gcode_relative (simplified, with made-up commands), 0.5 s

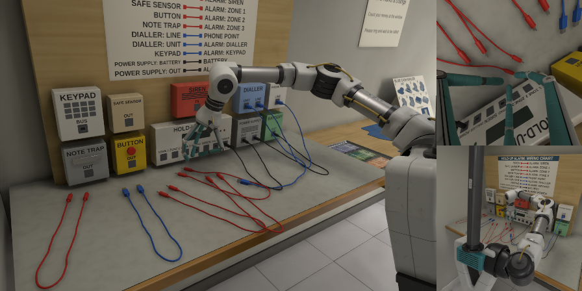R 714 142 55, 31 14 -94, 86 38 34, 27, tips 0 -19 167, 17 10 200, -18 10 200. Base. Camera -26 717 495, 67 -63 -39, -67 -74 5

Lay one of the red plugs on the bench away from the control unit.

G91 G1 X2.4 Y2.1 Z-30.1 A0.0 B0.0 C0.3 S27.0
